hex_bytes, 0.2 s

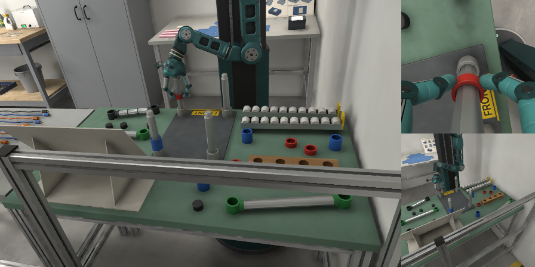R -156 556 1184, 0 100 0, 85 0 52, 34, tips 0 -25 152, 22 13 152, -22 13 152. Base. Camera 664, -6 54 84, 99 11 0

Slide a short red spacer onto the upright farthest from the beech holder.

8008007EB800800800C7880078C82788E84D83477385A834800800800
